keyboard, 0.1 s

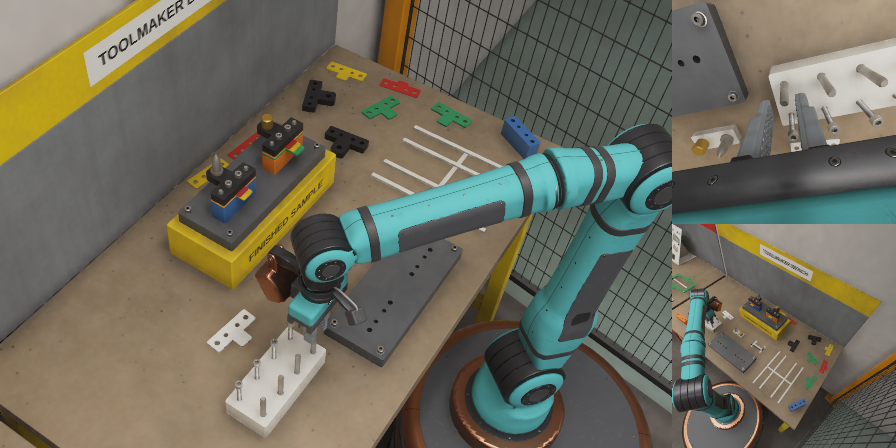R 42 1180 778, 0 100 0, -54 0 -84, 24. Camera 1292, 5 76 65, 100 -7 0

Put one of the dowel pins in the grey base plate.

> a1 f5
